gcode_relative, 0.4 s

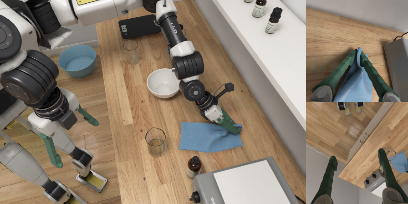R 433 17 274, 0 0 -100, 0 100 0, 124. L 772 415 30, 71 13 -69, 47 -82 33, 3. Camera 792 -105 828, -36 48 -80, 85 53 -6

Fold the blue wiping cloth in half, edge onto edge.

T2 G91 G1 X0.0 Y0.0 Z0.0 A0.0 B0.0 C0.0 S0.1
